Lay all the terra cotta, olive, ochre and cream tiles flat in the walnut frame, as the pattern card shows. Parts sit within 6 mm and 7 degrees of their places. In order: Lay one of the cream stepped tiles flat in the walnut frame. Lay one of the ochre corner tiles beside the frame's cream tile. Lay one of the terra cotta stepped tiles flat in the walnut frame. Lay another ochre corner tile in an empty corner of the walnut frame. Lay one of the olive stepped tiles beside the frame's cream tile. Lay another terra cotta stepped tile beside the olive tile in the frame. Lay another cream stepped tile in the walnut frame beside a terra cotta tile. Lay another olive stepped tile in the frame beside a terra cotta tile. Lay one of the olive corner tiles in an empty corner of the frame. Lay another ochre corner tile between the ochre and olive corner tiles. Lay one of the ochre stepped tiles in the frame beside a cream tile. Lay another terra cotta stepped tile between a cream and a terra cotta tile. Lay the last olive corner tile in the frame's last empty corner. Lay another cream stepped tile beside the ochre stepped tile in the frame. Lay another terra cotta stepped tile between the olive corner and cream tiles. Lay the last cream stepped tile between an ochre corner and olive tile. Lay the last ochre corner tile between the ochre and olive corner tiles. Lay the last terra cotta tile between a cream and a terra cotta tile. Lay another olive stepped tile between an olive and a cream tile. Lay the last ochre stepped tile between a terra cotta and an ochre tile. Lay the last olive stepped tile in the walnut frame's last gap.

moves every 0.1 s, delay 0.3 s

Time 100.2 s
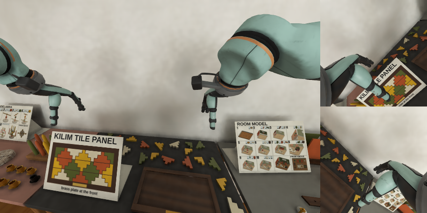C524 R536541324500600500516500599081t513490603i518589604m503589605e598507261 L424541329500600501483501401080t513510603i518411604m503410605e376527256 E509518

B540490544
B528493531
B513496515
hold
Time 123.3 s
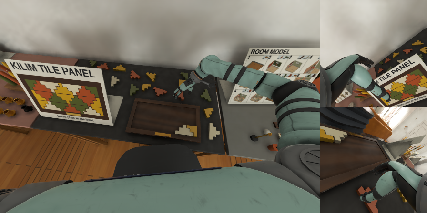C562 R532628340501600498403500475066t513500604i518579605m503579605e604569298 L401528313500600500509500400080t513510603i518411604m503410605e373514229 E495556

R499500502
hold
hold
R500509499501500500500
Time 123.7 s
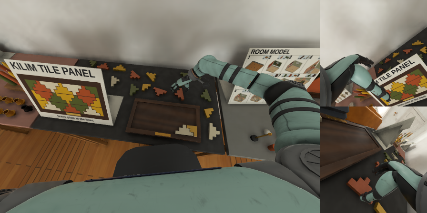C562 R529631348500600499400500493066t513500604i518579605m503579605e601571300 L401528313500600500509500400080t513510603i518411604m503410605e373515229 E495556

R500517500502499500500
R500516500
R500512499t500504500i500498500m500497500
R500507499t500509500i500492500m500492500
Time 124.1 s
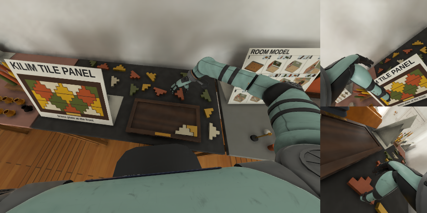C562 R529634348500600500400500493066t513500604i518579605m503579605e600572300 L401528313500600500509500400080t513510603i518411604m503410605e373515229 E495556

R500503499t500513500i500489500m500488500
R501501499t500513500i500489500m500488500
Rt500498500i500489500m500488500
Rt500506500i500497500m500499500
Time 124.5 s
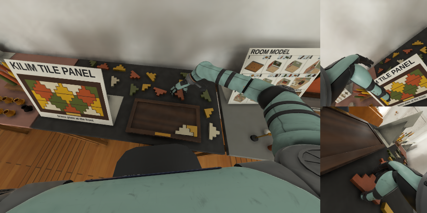C562 R529639348500600501400500493057t513505604i518574606m503574605e599576299 L401528313500600500509500400080t513510603i518411604m503410605e373514229 E495556

R501498499t501521498i499491499m500496499
R501494499t502536492i499486497m501495498
R500488498500501500500t502536491i499482496m501491497
R500479495500506500500i500478496m501487497
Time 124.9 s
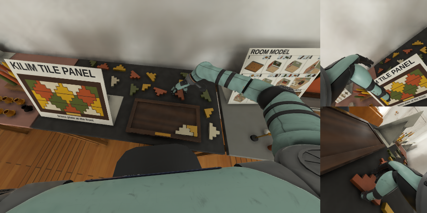C562 R529639348500600501400500493050t513505604i518567606m503568606e599576299 L401528313500600500509500400080t513510603i518411604m503410605e373515229 E495556

R501473492500512500500i500476495m500485496
R503474487500519500500m500485497
R504480483500526500500
R505489479500532500500
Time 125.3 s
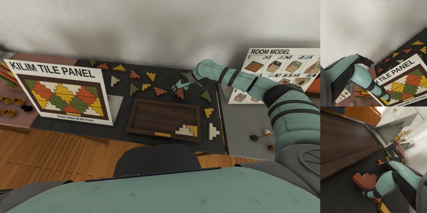C562 R529633346500600501400500499047t513511605i518570605m504571605e601573299 L401528313500600500509500400080t513510603i518411604m503410605e373514229 E495556

R505496476499536501500
R504499476499537501500
R504499476499536501500
R504499477500537500500
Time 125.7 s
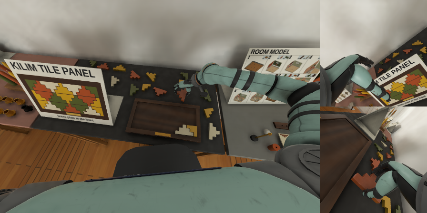C562 R531627339501600501408501540047t513510605i518569605m503570605e611565294 L401528313500600500509500400080t513510603i518411604m503410605e373515229 E495556

R504499478501538500500
R504501478501538500500
R504504477500537500500t503534491i499478496m500487497
R504504479500534500500
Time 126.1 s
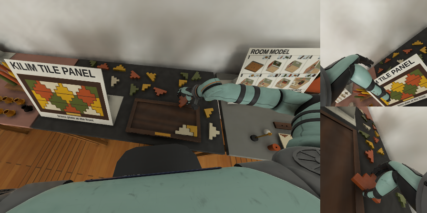C562 R533627329500600499444501583047t513510605i518569605m503570605e616570287 L401528313500600500509500400080t513510603i518411604m503410605e373514229 E495556

R503501481500530500500
R502500485500523499500
R502499490500515498500
R501499495500508499500
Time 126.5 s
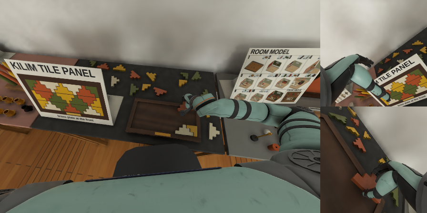C562 R535628320499600500493500600047t513510605i518569605m503570605e612582283 L401528313500600500509500400080t513510603i518411604m503410605e373514229 E495556

hold
R501500499
hold
hold
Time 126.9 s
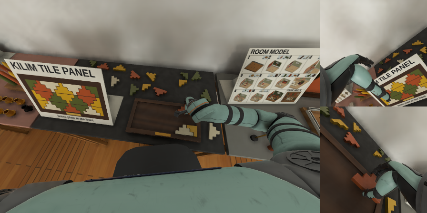C562 R535628317499600501513499599047t513510605i518569605m503570605e607591281 L401528313500600500509500400080t513510603i518411604m503410605e373514229 E495556

hold
R501504499499500499500
R501508498498500498500
R501509498
R501509499
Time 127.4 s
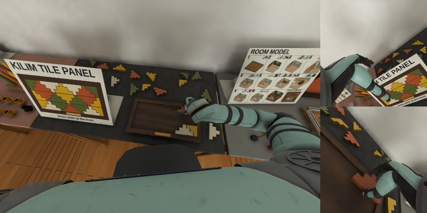C562 R535629317500600500513500599047t513510605i518569605m503570605e606591281 L401528313500600500509500400080t513510603i518411604m503410605e373514229 E495556

R500506499
R500502499
R501501500
R501500501t503526494i499483497m500490498
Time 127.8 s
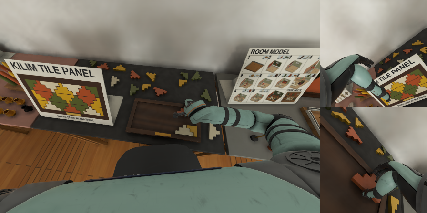C562 R535633316501600499513501599047t513510605i518569605m503570605e606592281 L401528313500600500509500400080t513510603i518411604m503410605e373514229 E495556

R501500501t501509500i500494500m500497500
Rt500499500i500501500m500501500
Rt499499500i500502500m500502500
R501498499t499500500i500503500m500503500
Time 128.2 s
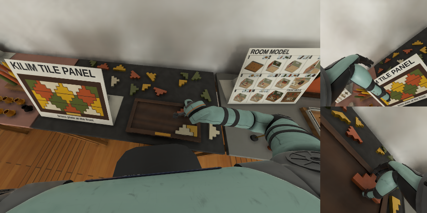C562 R535634317501600499513501599047t513509605i518569605m503569605e606593281 L401528313500600500509500400080t513510603i518411604m503410605e373514230 E495556

R501493499t500499500i500503500m500503500
R501486501t500495499i500506500m500506500e500495507
R500482508t500491499i500509500m500509500e499491511
R500482517t500493500i500506500m500506500
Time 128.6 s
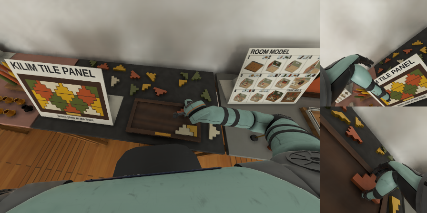C562 R535634317501600499513501599052t513507605i518571605m503572605e606592281 L401528314500600500509500400080t513510603i518411604m503410605e373514230 E495556

R500488530t500497500i500502500m500502500
R500495541500500501500
R500498549
R500499554501499501500
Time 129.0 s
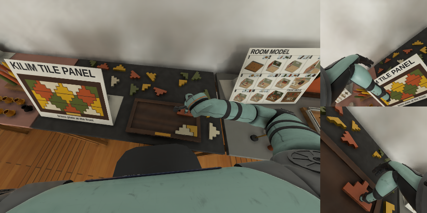C562 R535627323501600499513501599067t513499604i518579605m503579605e606589284 L401528313500600500509500400080t513510603i518411604m503410605e373514230 E495556

R499498556
R500499556e483491520
R500503552e482493518
R500508546502499501500e482497515
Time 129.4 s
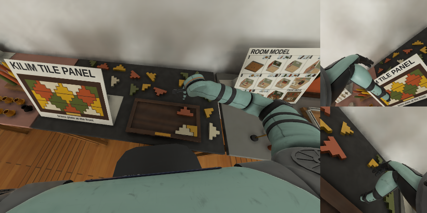C562 R535627345500600498512502599066t513500604i518578605m503578605e602585291 L401528313500600500509500400080t513510603i518411604m503410605e373514229 E495556

R500509534e485499510
R501507522502500500500
R501503511
hold
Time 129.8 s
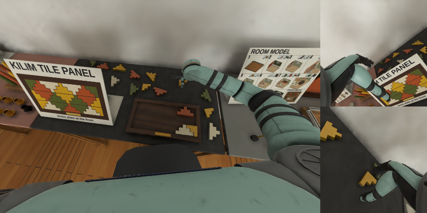C562 R534629366500600498512502599066t513500604i518578605m503578605e594582299 L401528313500600500509500400080t513510603i518411604m503410605e373514229 E495556

hold
hold
R501508500501500500500
R501516500
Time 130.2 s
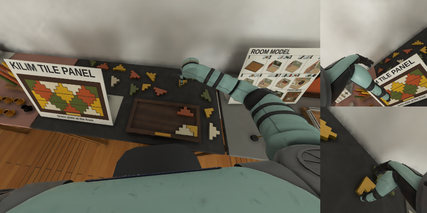C562 R534631371500600499512501599066t513500604i518578605m503578605e590582301 L401528313500600500509500400080t513510603i518411604m503410605e373515229 E495556

R501516500
R501512499t500504500i500497500m501497500
R501507498t500510500i500491500m501492500
R501503499t500513500i500488500m500488500
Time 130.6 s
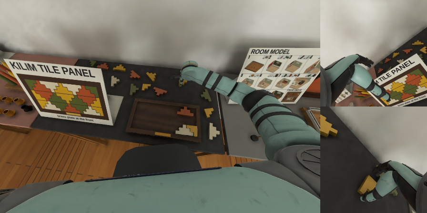C562 R534636371500600500512500599066t513500604i518578605m503578605e590584300 L401528313500600500509500400080t513510603i518411604m503410605e373514229 E495556

R501501499t500513500i500488500m500488500
Rt500503500i500495500m500488500
Rt500511499i499494499m500498499
R500498499t501525496i499486498m500495498
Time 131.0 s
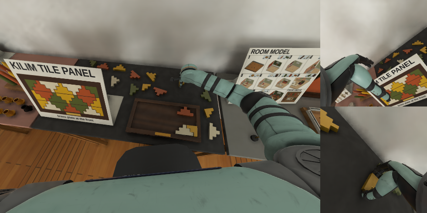C562 R534639371500600500512500599050t513508604i518570605m503570605e589585300 L401528313500600500509500400080t513510603i518411604m503410605e373514229 E495556

R500493499t502536491i499481496m500492497
R500487498t503534492
R494479493t503535491i500478496m500488498
R487474485t503534491
